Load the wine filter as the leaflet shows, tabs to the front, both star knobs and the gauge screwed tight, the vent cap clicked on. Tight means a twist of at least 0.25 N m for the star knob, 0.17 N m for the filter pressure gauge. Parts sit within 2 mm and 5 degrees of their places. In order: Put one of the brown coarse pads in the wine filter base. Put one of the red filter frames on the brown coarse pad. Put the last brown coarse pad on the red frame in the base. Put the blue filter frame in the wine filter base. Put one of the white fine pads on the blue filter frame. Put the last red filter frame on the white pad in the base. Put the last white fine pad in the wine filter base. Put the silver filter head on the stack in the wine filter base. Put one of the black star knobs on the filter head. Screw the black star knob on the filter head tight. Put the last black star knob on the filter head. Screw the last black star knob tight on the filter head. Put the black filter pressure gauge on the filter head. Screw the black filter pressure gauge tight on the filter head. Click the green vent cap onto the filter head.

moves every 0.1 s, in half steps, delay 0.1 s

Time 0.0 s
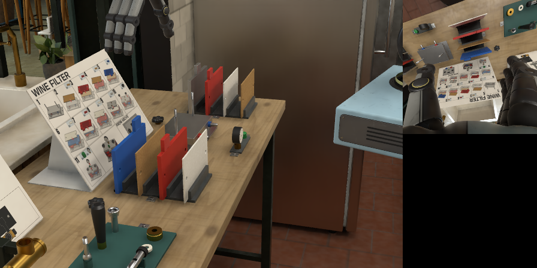C524 R463583571500600500440500420152t500408676i530590678m500590678r470590678e567467550

hold
R506502508500502500500t500503500i500497500m500497500r500497500
R514508520500506500500t500507500i500493500m500493500r500493500
R527516545499514501500t500510500i500490500m500490500r500490500
R541524568499520501500t500510500i500489500m500489500r500489500
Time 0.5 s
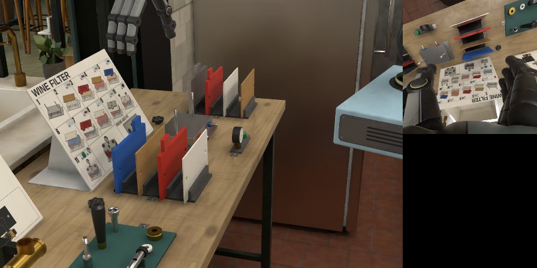C524 R466585575500600500436500423146t500414677i530583679m500583679r470583679e568467551

R555530586500524503500t500509499i500490499m500490499r500490499
R559532593500526503500t500508499i500489499m500489499r500489499
R559534596500528503500t500507500i500489500m500489500r500489500
R559534596499528501500t500506500i500489500m500489500r500489500
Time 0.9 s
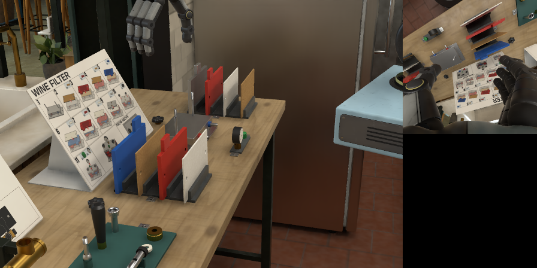C524 R477591593498600500424498436122t500424676i530570678m500570678r470570678e572466556

R559534596499528501500t500507500i500489500m500489500r500489500
R559532596500528503500t500508500i500489500m500489500r500489500
R559534596500528503500t500509499i500489500m500489500r500489500
R559536596500528503500t500509499i500488500m500488500r500488500
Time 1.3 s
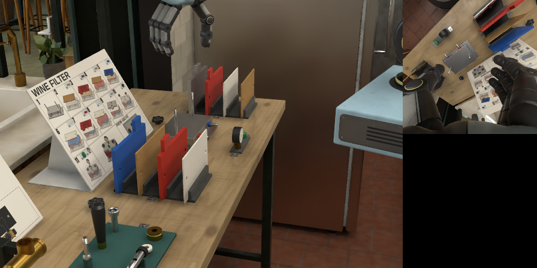C524 R489598613496600499412496452101t500432676i530557678m500557678r470557678e574467562

R559536596500528503500t500510500i500488500m500488500r500488500
R559534596500528503500t500510500i500488500m500488500r500488500
R559532596500528500500t500511500i500488500m500488500r500488500
R559534596500528503500t500510500i500488500m500488500r500488500
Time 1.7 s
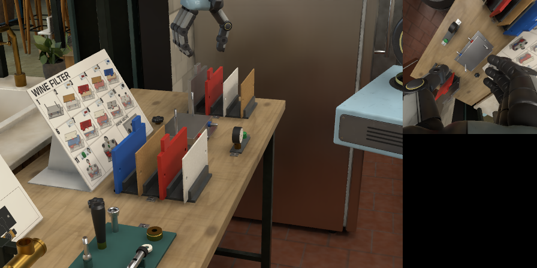C524 R501605632494600500405495470076t500443676i530543678m500543678r470543678e576470571

R557534596500528503500t500510500i500488500m500488500r500488500
R561534594500528503500t500510500i500488500m500488500r500488500
R558534594500528503500t500511500i500488500m500488500r500488500
R559536596500528503500t500512500i500494500m500494500r500494500
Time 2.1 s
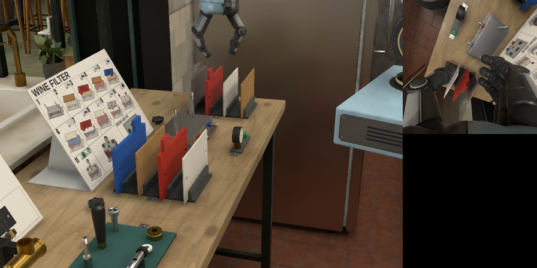C524 R512613652493600500401493490051t500454676i530529678m500529678r470529678e577474581

R559534596501528501500t500512500i500495500m500495500r500495500
R559534596501528501500t500512500i500496500m500496500r500496500
R558534594500528503500t500512500
R559534596500528503500i500499500m500499500r500499500
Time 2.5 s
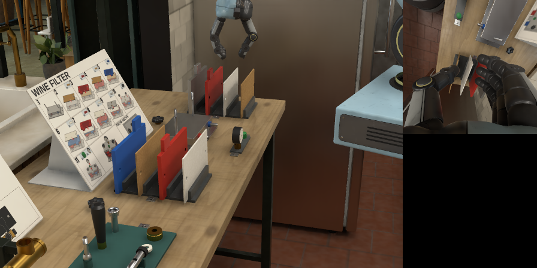C524 R524619671491600501401491510033t500467676i530523678m500523678r470523678e578480592

R559536593500528503500t500508498i500495499m500495499r500495499
R556536590500526503500t500501500i500499500m500499500r500499500
R544540574501522501500t500503500e500540545
R534544555501516501500t500507498i500498499m500498499r500498499e494536537
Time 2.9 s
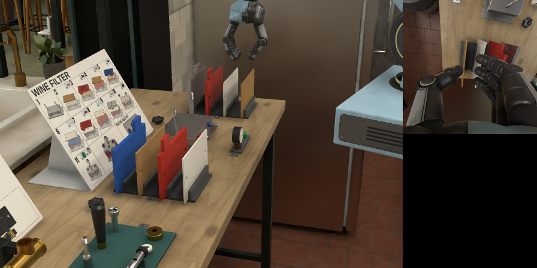C524 R535627690490600502404490528025t500473676i530521678m500521678r470521678e579489603

R517548529t500517494i500493497m500493497r500493497e493530529
R509550511t500501500i500501500m500501500r500501500
R503544503t500497502
R499532499i500505502m500505502r500505502
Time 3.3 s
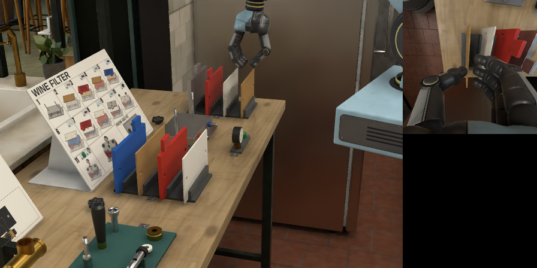C524 R538637694490599503405490531017t500479674i530519677m500519677r470519677e578495609

R497516497
R500506497
R501500499500502500500
hold
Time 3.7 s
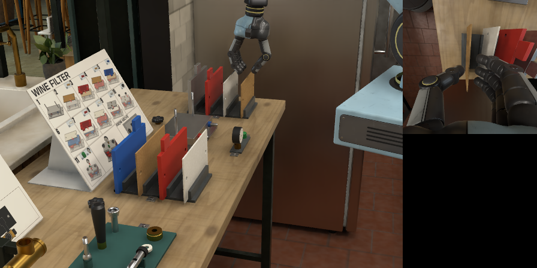C524 R538639693490599503406490531022t500476676i530522678m500522678r470522678e578495610

hold
R500502500
R500508500
R500514500
R499524501
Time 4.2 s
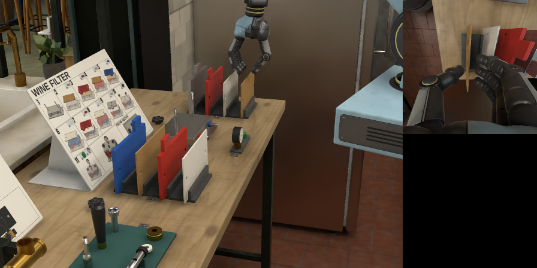C524 R538640693490599503406490532022t500476676i530522678m500522678r470522678e577496610

R499532501
R500536500
R500534500
R500528500
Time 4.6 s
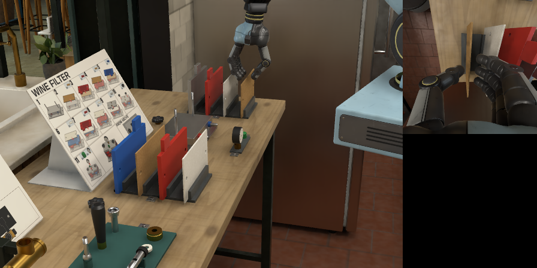C524 R538646694490599503406490532022t500476676i530522678m500522678r470522678e576500613

R501520501
R500510500
hold
hold
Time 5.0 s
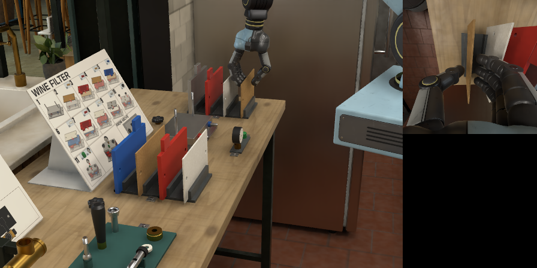C524 R538650694490599503406490532022t500476676i530522678m500522678r470522678e576501614

R500500500
hold
Rt500503500i500497500m500497500r500497500
Rt500505500i500495500m500495500r500495500
hold
Rt500505500i500495500m500495500r500495500
